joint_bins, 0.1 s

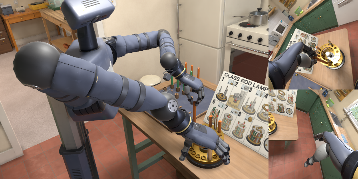R joints 6 134 -21 133 86 -23 50, 413 -372 340, 0 0 -100, 100 0 0, 96, tips 15 -12 123, 21 106 124, 4 106 125, -13 107 122, -28 104 102. L joints 84 34 -89 126 -134 80 -105, 463 32 264, 5 0 -100, -94 35 -5, 3, tips 14 -37 124, 23 -58 126, 6 -53 125, -10 -43 56, -22 -42 51. Torso joints 781. Base. Camera 287 -917 892, -8 87 -49, 99 3 -11

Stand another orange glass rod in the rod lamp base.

128 128 128 128 128 128 128 255 128 128 128 128 128 128 128 128 128 128 128 128 128 128 128 127 128 127 128 127 127 128 0 128 128 128 128 128 128 128 128 128 128 128 128 128 128 128 128 128 128 128
